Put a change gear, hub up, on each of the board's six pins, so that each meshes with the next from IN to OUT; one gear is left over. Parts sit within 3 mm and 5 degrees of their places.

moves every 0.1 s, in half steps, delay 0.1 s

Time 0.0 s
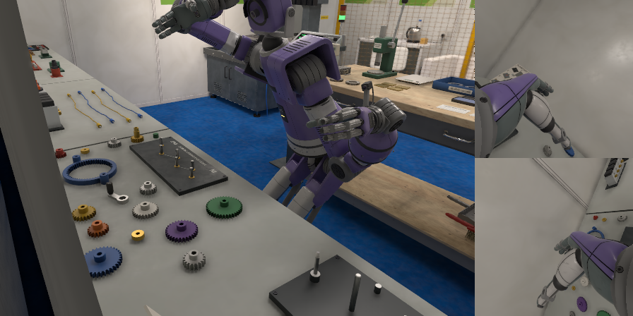C525 R458514505484513402411541520096t515488623i521606624m504606625r487607622e450520603 L543562432402517493499534594096t515512623i521394624m504394625r487393622e589621505

hold
R495512506504500501500
R485528518509498502500
R472548531515496504500
R462564539519494505500
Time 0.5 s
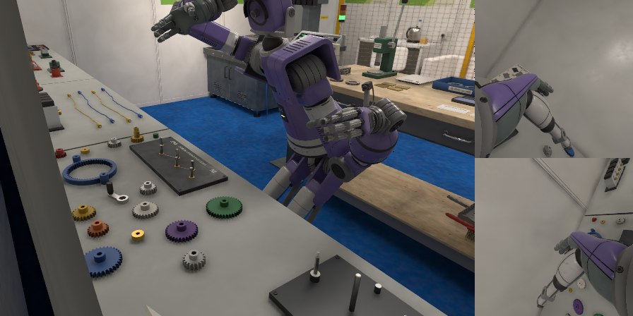C525 R456520508485518403410538521096t515488623i521606624m504606625r487607622e448523608 L543562432402517493499534594096t515512623i521394624m504394625r487393622e589621505

R457576545523494506500
R456576547526494506500
R455580548526494506500
R456580547526494506500
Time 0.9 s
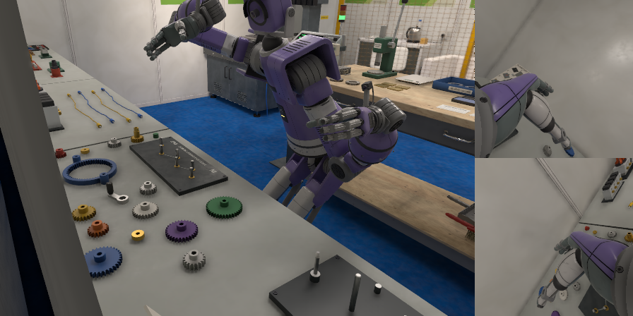C525 R447536518488535407408530523096t515488623i521606624m504606625r487607622e446532621 L543562432402517493499534594096t515512623i521394624m504394625r487393622e589621505

R456580547526494506500
R457578545525494508500e508528556
R457578545525496508500e508528556
R458578548526496506500
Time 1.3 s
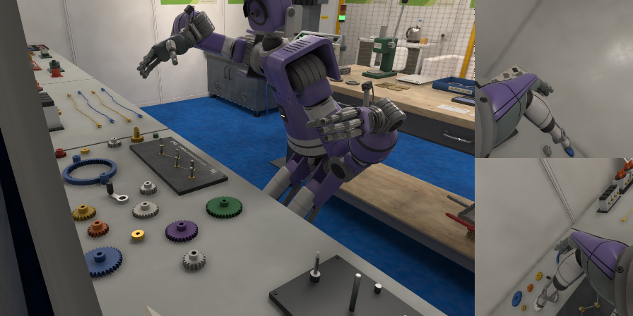C525 R438554528489551414405521524096t515488623i521606624m504606625r487607622e447539633 L543562432402517493499534594096t515512623i521394624m504394625r487393622e589621505

R458578548525494505500
R456580547523494506500
R456578547525494508500
R456580547526496506500
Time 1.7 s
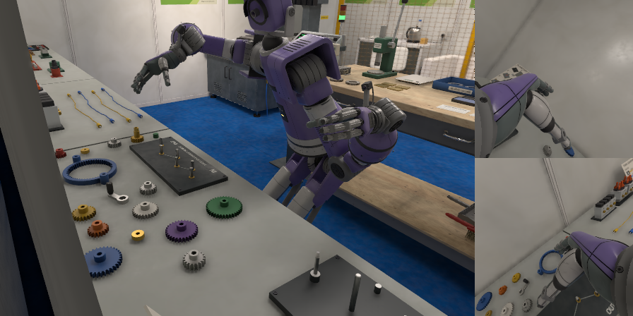C525 R429571539491565425403513523096t515488623i521606624m504606625r487607622e450547643 L543562432402517493499534594096t515512623i521394624m504394625r487393622e589621506

R457578545526496506500
R457580545525494508500e514520530
R460574542523494506500
R464566537520496507500
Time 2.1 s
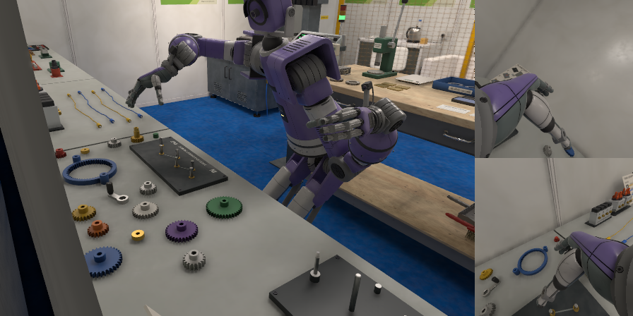C525 R420588549490577437402504520096t515488623i521606624m504606625r487607622e453552649 L543563432402517493499534594096t515512623i521394624m504394625r487393622e589622505

R472552531516498506500
R478540523513498503500
R487522513
R496510505503500500500
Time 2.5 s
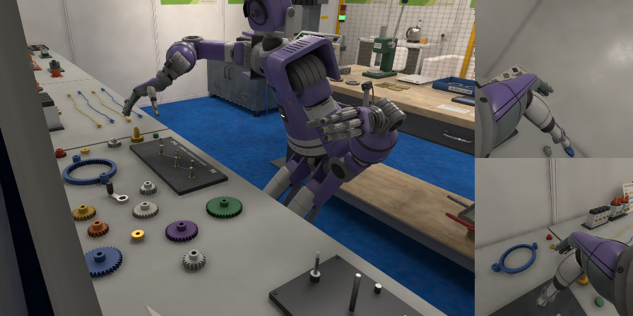C525 R415597554490582444402500519096t515488623i521606624m504606625r487607622e454554651 L543562432402517493499534594096t515512623i521394624m504394625r487393622e589622505

hold
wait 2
E498510
E494535
E488567
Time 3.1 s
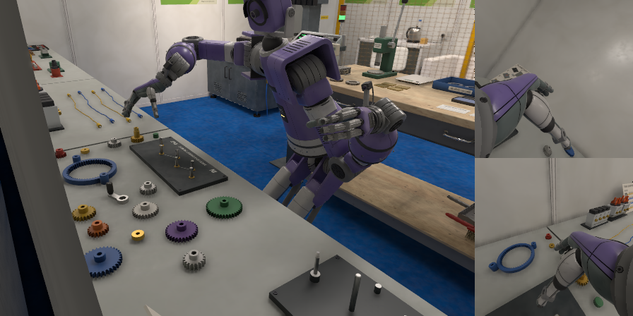C525 R415597554489583445402500519096t515488623i521606624m504606625r487607622e454554651 L543562432402517493499534594096t515512623i521394624m504394625r487393622e589622505

E483591
E482597
E485579
hold
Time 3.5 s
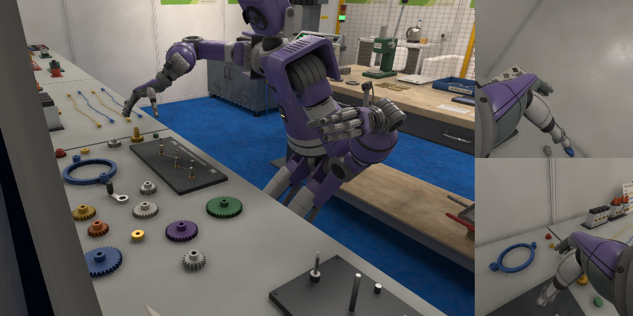C525 R415597554489583445402500519096t515488623i521606624m504606625r487607622e454554651 L543562432402517493499534594096t515512623i521394624m504394625r487393622e589622505

hold
hold
hold
hold
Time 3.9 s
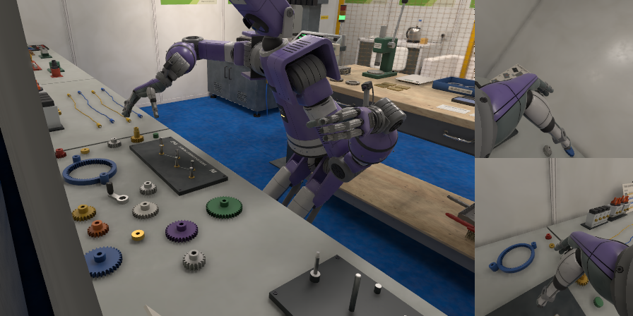C525 R415597554489583445402500519096t515488623i521606624m504606625r487607622e454554651 L543562432402517493499534594096t515512623i521394624m504394625r487393622e589622505

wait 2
B500500503
B501501515
B502502532
B503503548
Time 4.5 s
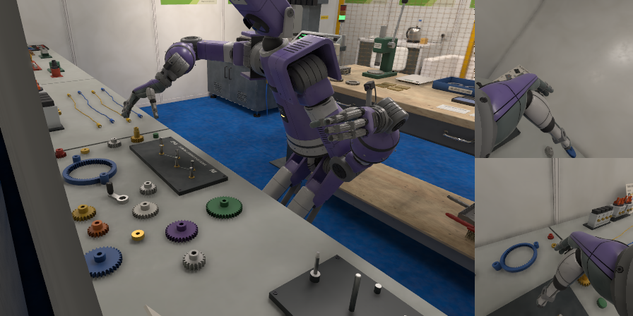C525 R416597548492583444401500515096t515488623i521606624m504606625r487607622e450554646 L549562431402517488495534594096t515512623i521394624m504394625r487393622e592622507

B503504559
B503504563
B503504560
B503503546
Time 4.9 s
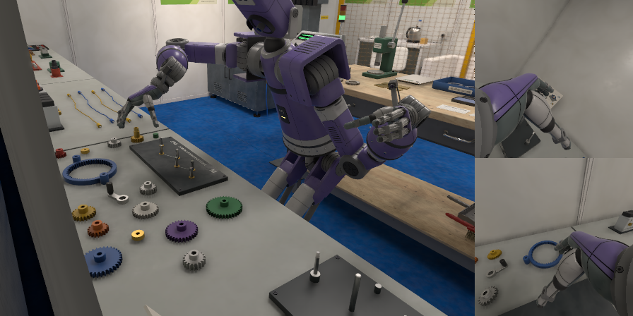C525 R421597522502583444400500497096t515488623i521606624m504606625r487607622e438554625 L572562431406517472479534592096t515512623i521394624m504394625r487393622e602622512

B502502530
hold
hold
hold
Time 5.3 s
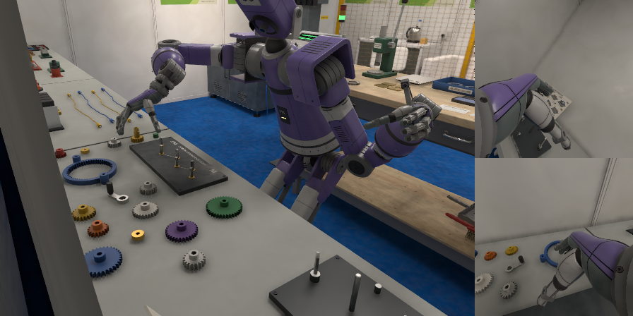C525 R424597515505583444400500492096t515488623i521606624m504606625r487607622e435554618 L579562431407517467474534590096t515512623i521394624m504394625r487393622e604622514

hold
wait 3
Rm500497500
Ri498500500m500480498r500487501
Ri496500500m500453483r500460494
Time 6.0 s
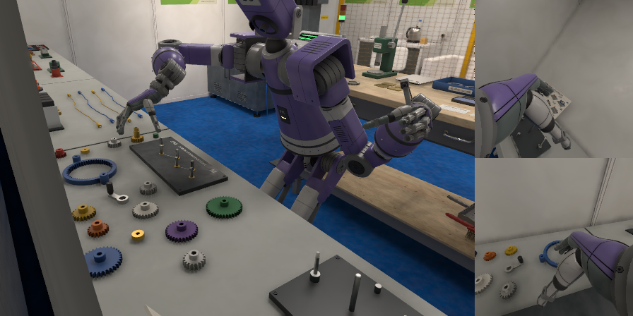C525 R423597515505583444400500492096t515488623i521606624m504600625r488604622e435554619 L579562431407517467474534590096t515512623i521394624m504394625r487393622e604622514

Ri495500500m502444459r502439468
Rm502460454r503449451
Ri498500500m502484467r503476453
Rr501495474
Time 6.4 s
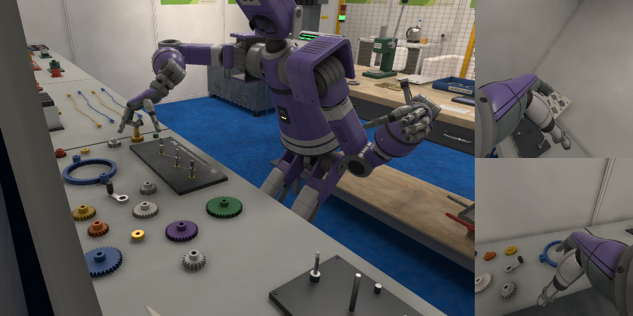C525 R423597515505583444400500492071t515488623i516604624m506544579r490540576e435554619 L579562431407517467474534590096t515512623i521394624m504394625r487393622e604622514

Rr500500491
Rm500500499r500500497
Lm500503500
Li498500500m500520498r500513502
Li496500500m500547483r501546492
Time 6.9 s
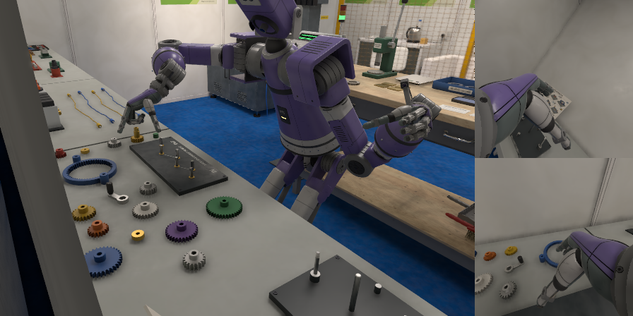C525 R423597515505583444400500492072t515488623i516605624m506543575r490540566e435554619 L579562431407517467474534590096t515512623i521394624m504400625r487396622e604622514

Li495500500m502556459r502561468
Lm502539454r502550450
Li498500500m502516467r502522457
Lr501505478
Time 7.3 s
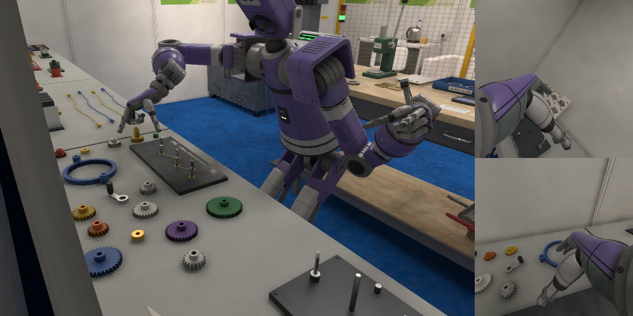C525 R423597515505583444400500492072t515488623i516605624m506543575r490540566e435554619 L579562431407517467474534590071t515512623i516396624m506456578r490460577e604622514

Lr500501493
Rt500501500i500499500 Lt500499500i500501500m500500499r500499495
R485502507500502500500t500506502i500494502 L483506499502502496500t500494501i500507501
R462506517500504500500t500512501i500489501 L459516498504506492500t500488501i500511501
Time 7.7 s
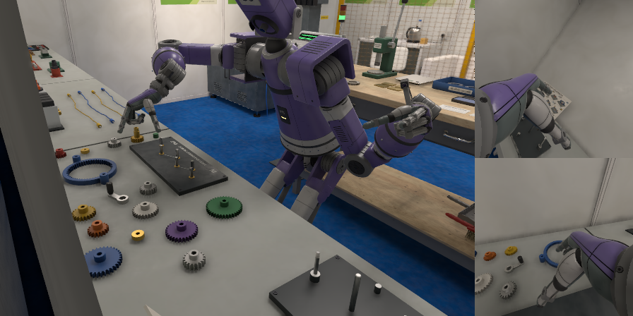C525 R423597515504583444400500493069t515489623i516604624m506543575r490540566e435554619 L578563431407518467474533591068t515510623i516398624m506457575r490460567e604621514

R437512527500508500500t500515501i500485501 L439528480506508485500t500485501i500514501
R419516534500510500500i500488500 L429538455507510481500t500487500i500514500
R407516542500512500500t500510500i500490500 L417542447508512478500t500488500i500513500
R407516542498514501500t500512500i500488500 L407540458507512481500t500486500i500513500e497496453
